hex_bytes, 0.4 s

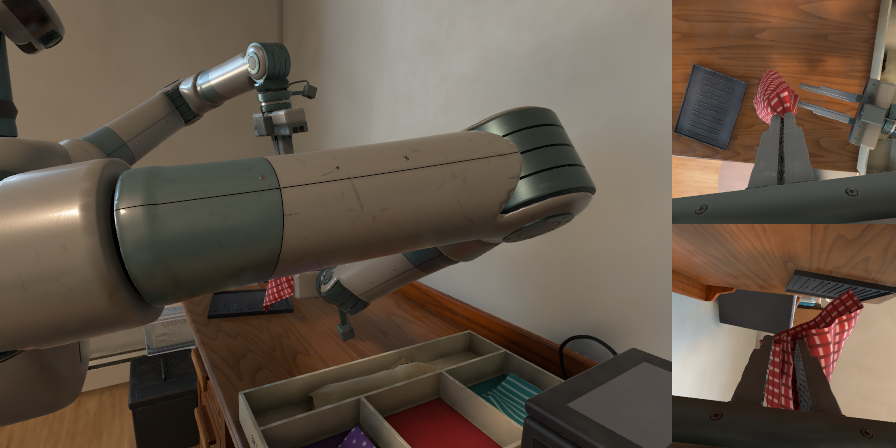R -51 281 829, -29 27 92, -95 0 -30, 26. L -97 80 842, 15 98 13, 66 0 -75, 2. Base. Camera 423, 0 18 98, 100 -2 0

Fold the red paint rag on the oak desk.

8047FA7EE800800800CB8800800800800800800FFF800800800
